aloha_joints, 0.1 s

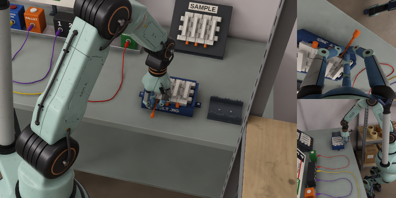R joints -20 17 114 -5 40 -112, 386 150 55, -1 0 -100, -72 70 1, 7, tips 0 -14 146, 8 6 145, -8 6 145. Torso joints 237. Base. Camera -173 -670 1054, 39 60 -70, 86 -51 4
[-0.354, 0.301, 1.996, -0.080, 0.697, -1.960, 0.05, 0.000, -0.014, 0.146, 0.008, 0.006, 0.145, -0.008, 0.006, 0.145, 0.237, 0.000, 0.000, 0.000]

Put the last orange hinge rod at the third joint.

[-0.349, 0.280, 2.015, -0.079, 0.699, -1.979, 0.19, 0.000, -0.022, 0.146, 0.019, 0.011, 0.147, -0.019, 0.011, 0.147, 0.237, 0.000, 0.000, 0.000]
